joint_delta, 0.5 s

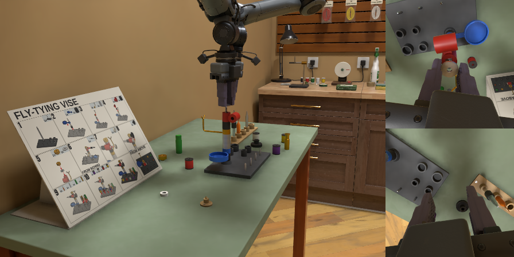R joints 0 64 -24 115 -71 -32 76, 330 -357 207, 11 8 -99, 59 -81 0, 48. L joints 68 -24 -107 66 -75 -15 -29, 300 -191 216, 0 0 -100, 51 86 0, 25. Torso joints 704. Base. Camera 58 954 424, 29 -93 -24, -96 -29 -3

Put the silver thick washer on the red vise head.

R499499500499501500499500 L474501517480491472477475 B500500500
